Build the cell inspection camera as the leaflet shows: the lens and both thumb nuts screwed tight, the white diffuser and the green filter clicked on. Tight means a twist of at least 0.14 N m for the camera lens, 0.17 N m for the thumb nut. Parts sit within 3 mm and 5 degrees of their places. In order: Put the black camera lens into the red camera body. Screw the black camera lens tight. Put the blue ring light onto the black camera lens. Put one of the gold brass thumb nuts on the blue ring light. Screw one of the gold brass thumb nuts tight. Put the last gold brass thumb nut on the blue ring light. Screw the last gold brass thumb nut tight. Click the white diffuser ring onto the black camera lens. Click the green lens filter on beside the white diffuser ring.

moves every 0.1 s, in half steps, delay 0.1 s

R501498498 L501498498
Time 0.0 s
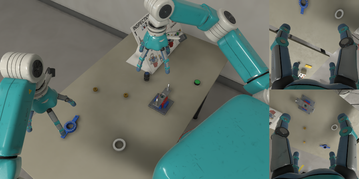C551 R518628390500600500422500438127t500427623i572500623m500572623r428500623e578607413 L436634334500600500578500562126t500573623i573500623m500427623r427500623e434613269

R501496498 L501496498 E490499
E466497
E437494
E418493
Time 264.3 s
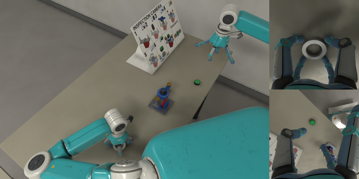C551 R595665437500600500436500423051t500468623i593500611m500532623r405500610e656628401 L483716346500600500599500515067t500540623i540500623m500460623r460500623e424672305

hold
hold
hold
Lt500495500i495500500m500505500r505500500
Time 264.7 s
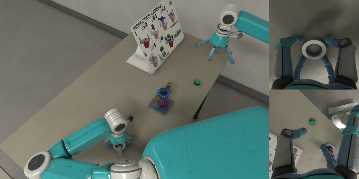C551 R595665437500600500436500423051t500468623i593500611m500532623r405500610e656628401 L483716346500600500599500514067t500540623i540500623m500460623r460500623e424672305

hold
Lt500495500m500505500r505500500
Lt500495500i495500500m500505500r505500500
Lt500495500i495500500m500505500r505500500
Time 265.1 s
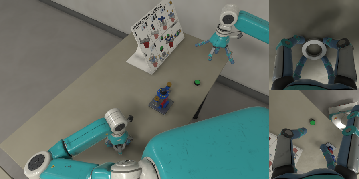C551 R595665437500600500436500423051t500468623i593500611m500532623r405500610e656628401 L483716346500600500599500514058t500535623i536500623m500464623r464500623e424672305

Lt500495500i495500500m500505500r505500500
Lt500501500i495500500m500501500r499500500
L499498499t500496498i494500498m500507498r506500498
Lt500491497i487500496m500513496r513500496
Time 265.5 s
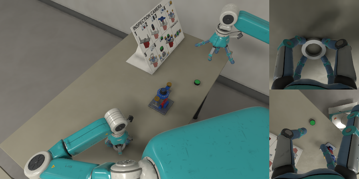C551 R595665437500600500436500423051t500468623i593500611m500532623r405500610e656628401 L483716346500600500599500514055t500533623i534500624m500465624r466500623e424672305

Lt500486496i483500494m500518494r519500494
L501498499
Lt500488497
L501498499r517500495
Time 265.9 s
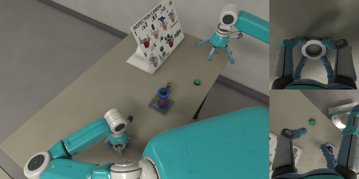C551 R595665437500600500436500423051t500468623i593500611m500532623r405500610e656628401 L483716346500600500599500515052t500532623i532500623m500466623r467500623e424672304

hold
hold
hold
hold
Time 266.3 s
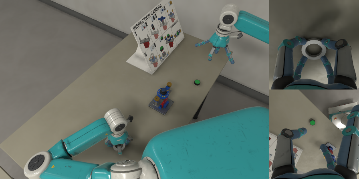C551 R595665437500600500436500423051t500468623i593500611m500532623r405500610e656628401 L483716346500600500599500514052t500532623i532500623m500466623r467500623e424672304

L500500500
hold
L501498499
hold
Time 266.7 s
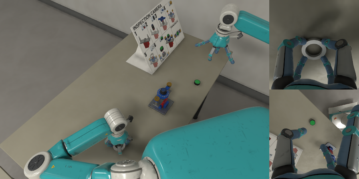C551 R595665437500600500436500423051t500468623i593500611m500532623r405500610e656628401 L483716346500600500599500514052t500532623i532500623m500467623r467500623e424672304

hold
hold
hold
L500494500
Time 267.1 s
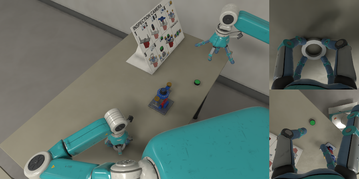C551 R595665437500600500436500423051t500468623i593500611m500532623r405500610e656628401 L483716346500600500599500514052t500532623i532500623m500467623r467500623e424672305

L499492499
L499488499
L501484499
L503480500
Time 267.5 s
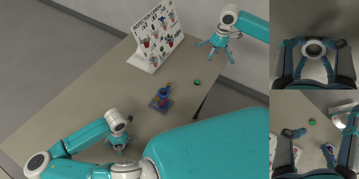C551 R595665437500600500436500423051t500468623i593500611m500532623r405500610e656628401 L482715346500600500599500514052t500532623i532500623m500467623r467500623e424671305

L503478503
L502476504
L503476505e497480516
L503484503
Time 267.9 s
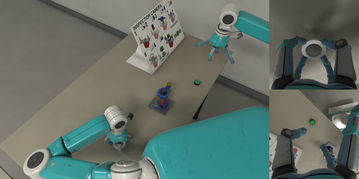C551 R595665437500600500436500423051t500468623i593500611m500532623r405500610e656628401 L483711347500600500599500514052t500532623i532500623m500467623r467500623e424669308

hold
hold
L504486504e499490513
L508476509t500488496m499517495e500478524
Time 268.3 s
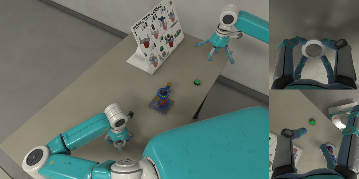C551 R595665437500600500436500423051t500468623i593500611m500532623r405500610e656628401 L483710348500600500599500514052t500532623i532500623m500467623r467500623e424667309

L511470515e500470530
L512468516m499517495
L515462519m499517495e505470537
L515458522m499517495e505462539
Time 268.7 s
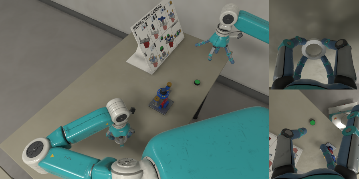C551 R595665437500600500436500423051t500468623i593500611m500532623r405500610e656628401 L486704351500600500599500514052t500532623i532500623m500467623r467500623e424661316

L517456526m499517495
L520456526m499517495e513464543
L523454531m499517495e514454547
L528454535m498517495
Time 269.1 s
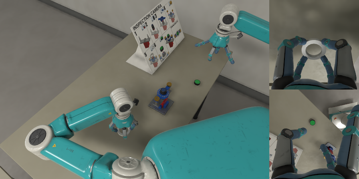C551 R595665437500600500436500423051t500468623i593500611m500532623r405500610e656628401 L490695357500600500599500514052t500532623i532500623m500467623r467500623e427653326

L532454539m498517495e524458551
L532456542m498517495e527454551
L535462545m498517495e533460550
L541466544m498517495e534460549
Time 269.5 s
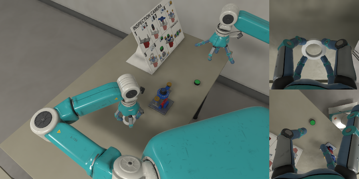C551 R595665437500600500436500423051t500468623i593500611m500532623r405500610e656628401 L496686366500600500599500514052t500532623i532500623m500467623r467500623e433644337

L542466546m498517495
L542470546m498517495
L544472547m498517495
L548474545m498517495e551480545
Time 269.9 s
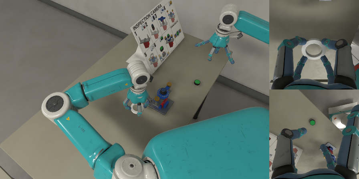C551 R595665437500600500436500423051t500468623i593500611m500532623r405500610e656628401 L506680376500600500599500515052t500532623i532500623m500467623r467500623e442639347

L550476547m498517496e548464540
Re500500500 L550480547m498517496e549462535
L545484545m498517495
L547484544m498517495
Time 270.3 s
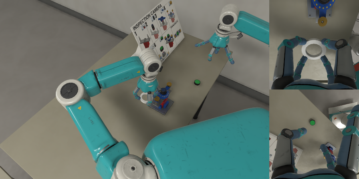C551 R595664437500600500436500423051t500468623i593500611m500532623r405500610e656628401 L516676386500600500599500515052t500531623i532500623m500466623r467500623e454632355

L548494540m498517495
L548496540m498517495
L545500537m498517495
L542502534m498517495
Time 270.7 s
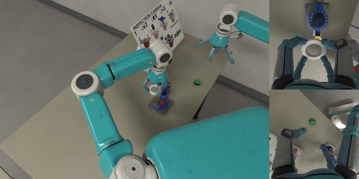C551 R595665437500600500436500423051t500468623i593500611m500532623r405500610e656628401 L526675396500600500599500514052t500531623i532500623m500466623r467500623e465632361

L537508530m498517495
L530514527m498517495
L521524519m498517495
L510530509m498517495
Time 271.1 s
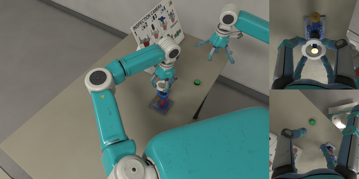C551 R595665437500600500436500423051t500468623i593500611m500532623r405500610e656628401 L534678402500600500599500515052t500531623i532500623m500466623r467500623e473633364

L503532503i484500496m498517495
L501526499m498517495
L500514497m498517495
Lm498517495
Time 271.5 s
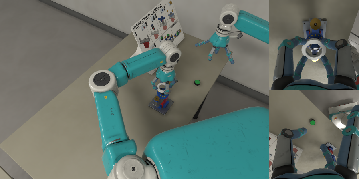C551 R595664437500600500436500423051t500468623i593500611m500532623r405500610e656628401 L534685403500600500599500514052t500532623i532500623m500466623r467500623e473637364

L501498499m497517495
Lm497517495
Lm497517495
L503498497i484500495m497517495
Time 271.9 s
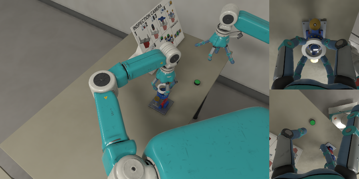C551 R595664437500600500436500423051t500468623i593500611m500532623r405500610e656628401 L534685403500600500599500514052t500532623i532500623m500466623r467500623e473637364

L504500496m497517495
L504504496m497517495
L503508497m497517495
L501508499m497517495
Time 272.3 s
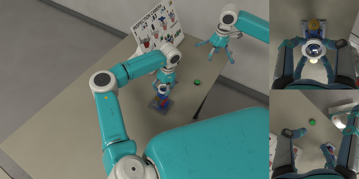C551 R595664437500600500436500423051t500468623i593500611m500532623r405500610e656628401 L535686403500600500599500514052t500532623i532500623m500466623r467500623e474637365

L500508497m497517495
L500508497m497517495
L499508499m497517495
L500506500m497517495
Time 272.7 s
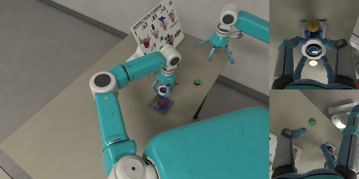C551 R595664437500600500436500423051t500468623i593500611m500532623r405500610e656628401 L535688403500600500599500514052t500532623i532500623m500466623r467500623e473639365

L500504500m497517495
Lm497517495
Lm497517495
Lm497517495
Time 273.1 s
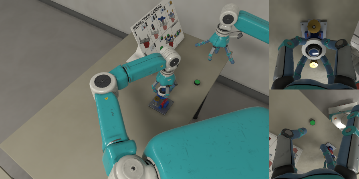C551 R595664437500600500436500423051t500468623i593500611m500532623r405500610e656628401 L535690403500600500599500514052t500532623i532500623m500466623r467500623e473639365

Lm497517495
Lm497517495
L501498499m497517495
L500498497m497517495
L501500496m497517495
Lm497517495
L501500499m497517495
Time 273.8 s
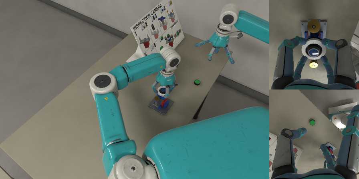C551 R595664437500600500436500423051t500468623i593500611m500532623r405500610e656628401 L535690403500600500599500515052t500532623i532500623m500466623r467500623e473639365

L501500499m497517495
L500500497m497517495
L500500497m497517495
Lm497517495
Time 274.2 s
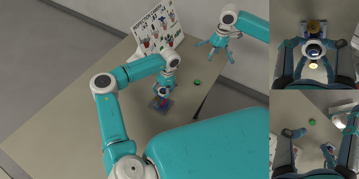C551 R595664437500600500436500423051t500468623i593500611m500532623r405500610e656628401 L535691403500600500599500514052t500532623i532500623m500466623r467500623e473640365

L501500499m497517495
L501500499m497517495
L501500499m497517495
L500500497m497517495
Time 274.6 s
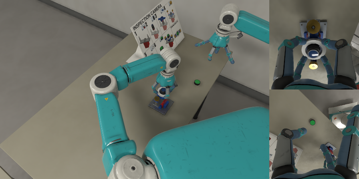C551 R595664437500600500436500423051t500468623i593500611m500532623r405500610e656628401 L535691403500600500599500514052t500531623i532500623m500466623r467500623e473640365

L500502497m497517495
Lm497517495
L500502497m497517495
L500496497m497517495
L500496497m497517495
Lm497517495
Lm497517495
Lm497517495
Lm497517495
L500498497m497517495
L500502497m497517495
L500504497m497517495
L500506497m497517495
Lm497517495
Lm497517495
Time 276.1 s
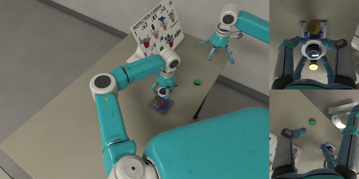C551 R595665437500600500436500423051t500468623i593500611m500532623r405500610e656628401 L535692403500600500599500515052t500531623i532500623m500467623r468500623e473640365

Lm497517495
Lm497517495
Lm497517495
Lm497517495
Lm497517495
Lm497517495
Lm497517495
Lm497517495
Lm497517495
L501498499m497517495
L501500499m497517495
L500502497m497517495
Lm497517495
L500500497m497517495
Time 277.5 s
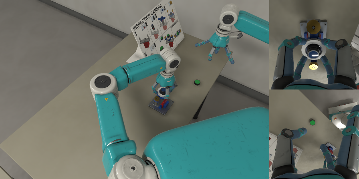C551 R595664437500600500436500423051t500468623i593500611m500532623r405500610e656628401 L535691403500600500599500515052t500532623i532500623m500467623r468500623e473640365

Lm497517495
Lm497517495
Lm497517495
Lm497517495
Lm497517495
Lm497517495
Lm497517495
Lm497517495
Lm497517495
Lm497517495
Lm497517495
Lm497517495
L501498499m497517495
L501498496m497517495
L501496496m497517495
Lm497517495
L501494499m497517495
Lm497517495
Lm497517495
Lm497517495
Lm497517495
Lm497517495
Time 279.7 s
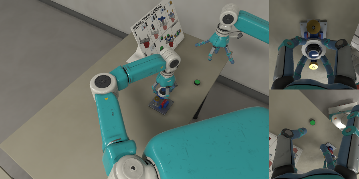C551 R595664437500600500436500423051t500468623i593500611m500532623r405500610e656628401 L535691403500600500599500515052t500531623i532500623m500466623r467500623e474640365

Lm496517495
Lm496517495
Lm496517495
Lm496517495
Lm496517495
Lt500492498i491500498m498511498r511500498
Lt500499500i498500500m500502500r502500500
Lt500501500i501500500m500499500r499500500
Lt500503500i502500500m500498500r498500500
Lt500503500i503500500m500497500r497500500
Lt500506500i506500500m500494500r494500500
L500498497t500506500
Lm500497500
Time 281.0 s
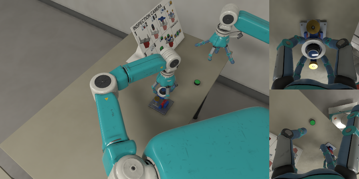C551 R595664437500600500436500423051t500468623i593500611m500532623r405500610e656628401 L535691403500600500599500514062t500537623i538500624m500461624r463500623e474640365

hold
hold
L500496497
L501492499
L501486499
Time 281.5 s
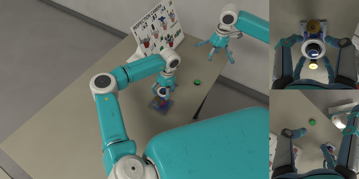C551 R595664437500600500436500423051t500468623i593500611m500532623r405500610e656628401 L535691402500600500599500515067t500540623i540500623m500459624r460500623e473640365

L501474499
L500462500
L500452500
L500454497
